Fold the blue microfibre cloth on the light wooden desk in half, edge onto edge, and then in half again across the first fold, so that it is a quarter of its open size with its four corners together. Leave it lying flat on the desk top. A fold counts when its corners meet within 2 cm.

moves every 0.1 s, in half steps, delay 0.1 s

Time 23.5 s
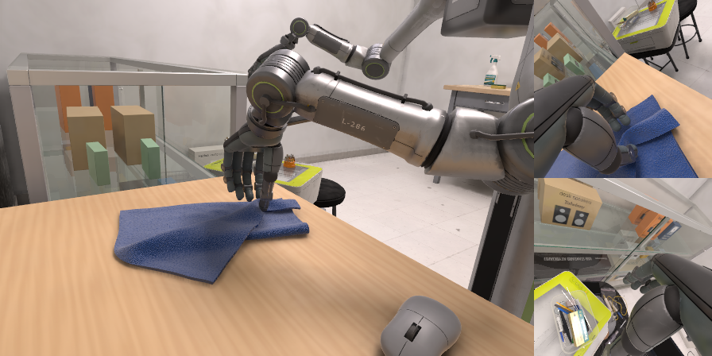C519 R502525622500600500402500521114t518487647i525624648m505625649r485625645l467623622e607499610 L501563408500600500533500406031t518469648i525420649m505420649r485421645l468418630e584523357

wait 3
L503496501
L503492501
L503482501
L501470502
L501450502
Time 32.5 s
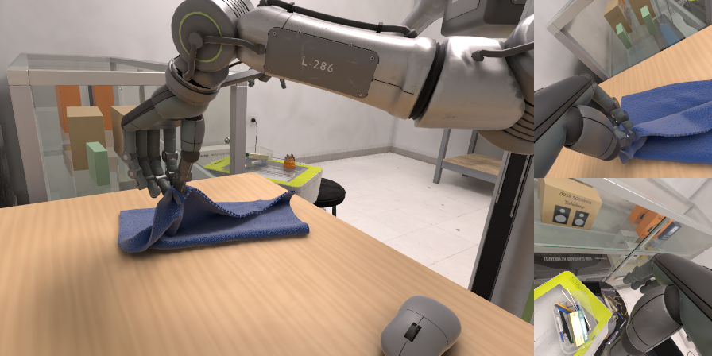C519 R502525622500600500402500521114t518487647i525624648m505625649r485625645l467623622e607499610 L468548378499600501571502430000t520448646i523430650m505438647r485440645l468438630e568503338

L437520554499546498500m500507497
L438528548497546499500
L441536546497546499500
L447540540497546499500r500501500
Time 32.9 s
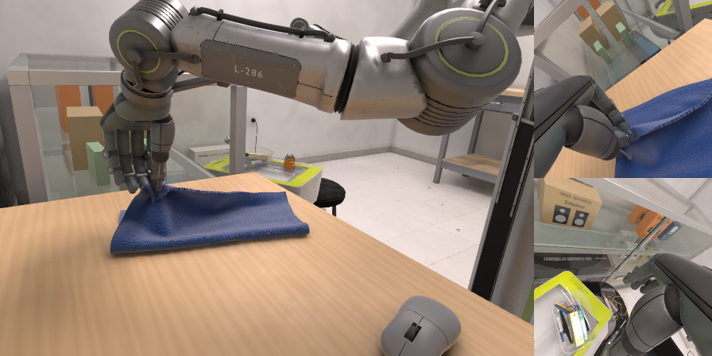C519 R502525622500600500402500521114t518487647i525624648m505625649r485625645l467623622e607499611 L457551386500600500550500413000t520447646i519430650m505438647r485440645l467439630e551503351

L463530531497534499500
L481516518
hold
hold
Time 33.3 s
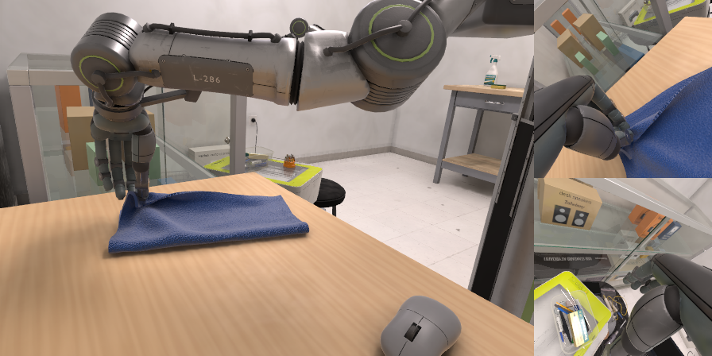C519 R501526622500600500402500521114t518487647i525624648m505625649r485625645l467623622e607499611 L451557391501600499533499406000t520447646i519430650m505438647r485441645l467439630e538498363

L502496499501500502500
hold
hold
hold
